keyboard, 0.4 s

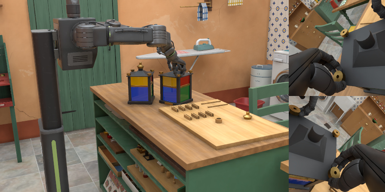R 183 380 1831, -1 100 0, 90 1 43, 18, tips 10 23 104, 19 54 105, 5 53 104, -8 34 50, -18 33 45. L 170 381 2006, -2 100 1, -100 -2 8, 18, tips 12 -24 104, 20 -54 105, 5 -54 105, -8 -34 49, -18 -33 44. Base. Camera 572, -1 26 96, 100 3 0

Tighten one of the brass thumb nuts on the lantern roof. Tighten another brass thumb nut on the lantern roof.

R> e31 z4 thumb -4 -11 2 index 1 7 1 middle 0 7 2 ring 0 0 1 L> d1 w1 e31 z3 thumb 1 10 3 index 1 -6 1 middle 0 -7 2 little 0 -1 1
